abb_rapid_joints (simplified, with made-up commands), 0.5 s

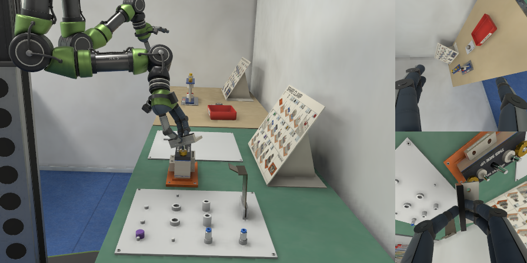R joints 0 -18 111 -36 -97 -41, 396 -304 965, 43 -14 -89, 65 74 20, 5, tips 0 -10 144, 12 12 146, -12 11 147. L joints 35 -4 130 0 -106 0, 469 491 1189, 71 50 -50, -41 -28 -87, 126, tips 0 75 145, 12 -74 147, -12 -74 147. Torso joints 825. Base. Camera 160 -1295 1282, 27 92 -28, 96 -27 4
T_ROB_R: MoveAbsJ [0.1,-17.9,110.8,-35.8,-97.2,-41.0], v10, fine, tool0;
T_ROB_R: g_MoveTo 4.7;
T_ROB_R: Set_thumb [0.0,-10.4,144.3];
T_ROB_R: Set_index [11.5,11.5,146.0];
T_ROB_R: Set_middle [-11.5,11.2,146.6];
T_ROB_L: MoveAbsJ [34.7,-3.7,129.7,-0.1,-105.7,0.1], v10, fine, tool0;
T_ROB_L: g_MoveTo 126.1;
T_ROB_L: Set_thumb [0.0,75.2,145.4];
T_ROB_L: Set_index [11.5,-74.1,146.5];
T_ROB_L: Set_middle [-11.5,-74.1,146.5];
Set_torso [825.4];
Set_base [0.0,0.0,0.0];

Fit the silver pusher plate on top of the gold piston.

T_ROB_R: MoveAbsJ [-8.3,-17.8,113.6,-46.4,-84.9,-78.3], v100, fine, tool0;
T_ROB_R: g_MoveTo 0.0;
T_ROB_R: Set_thumb [0.0,11.7,132.2];
T_ROB_R: Set_index [11.5,-8.2,136.2];
T_ROB_R: Set_middle [-11.5,-9.4,136.7];
Set_base [0.2,0.0,0.0];
